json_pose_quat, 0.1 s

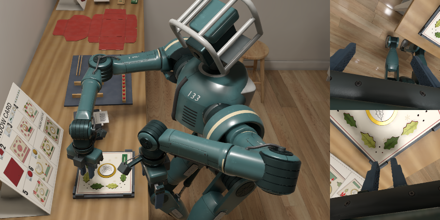R 481 26 105, 1 0 -100, -74 67 -1, 23. L 323 263 259, 0 0 -100, 0 -100 0, 110. Base. Camera 527 853 1084, -28 -71 -65, -94 33 4
{"right": {"position": [0.481, 0.026, 0.105], "rotation": [0.005, -0.405, 0.914, -0.003], "gripper": 0.023}, "left": {"position": [0.323, 0.263, 0.259], "rotation": [0.001, 1.000, 0.000, 0.000], "gripper": 0.110}, "base": [0.000, 0.000, 0.000]}

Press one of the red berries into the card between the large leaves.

{"right": {"position": [0.463, -0.040, 0.107], "rotation": [0.000, -0.435, 0.900, -0.003]}, "left": {"rotation": [0.000, 1.000, 0.000, 0.000]}}
